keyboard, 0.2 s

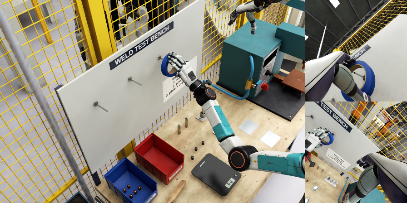R 342 737 1149, 0 100 0, -73 0 69, 93, tips 15 -10 122, 21 103 119, 4 105 123, -13 105 119, -28 101 98. L 37 888 1102, -72 11 68, 8 99 -7, 93, tips 15 13 121, 21 -101 120, 4 -105 123, -12 -102 120, -28 -97 101. Camera 2334, -5 72 70, 100 7 0

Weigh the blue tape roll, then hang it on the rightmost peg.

L> a13 f8 w14 x7 thumb 0 -3 0 index 0 1 0
